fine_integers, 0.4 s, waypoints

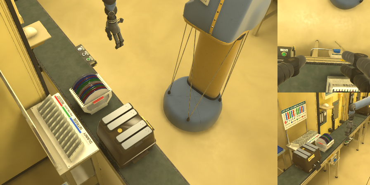R 553 -434 282, 2 6 -100, 17 98 6, 70, tips 0 -47 177, 15 45 178, -15 45 178. Base. Camera 1495 619 1811, -41 -36 -84, -68 74 2
55283,-43403,28242,2628,31178,938,6958,0,-4702,17656,1517,4498,17779,-1517,4512,17792,0,0,0

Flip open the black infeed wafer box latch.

58551,-34151,25550,190,27638,1371,6993,0,-4732,17659,1517,4502,17799,-1517,4508,17783,37,7,6
